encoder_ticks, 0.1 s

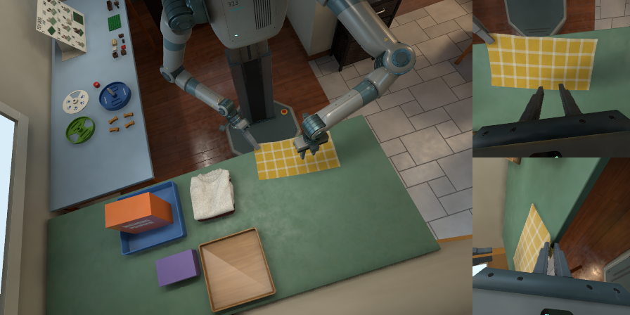R joints -22 25 -35 113 -14 -31 116, 381 -101 7, 70 36 -62, -55 -28 -79, 13. L joints 67 28 -96 100 66 -78 -99, 541 105 127, 0 0 -100, -9 100 0, 40. Torso joints 895. Base. Camera 950 -146 1244, -40 -5 -91, 24 96 -16
1797,2329,1654,3334,1885,1690,3366,13,2809,2368,955,3189,2802,1164,920,40,895,0,0,2048

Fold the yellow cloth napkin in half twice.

1788,2331,1658,3340,1883,1692,3367,8,2809,2368,955,3189,2802,1164,920,40,895,0,0,2048
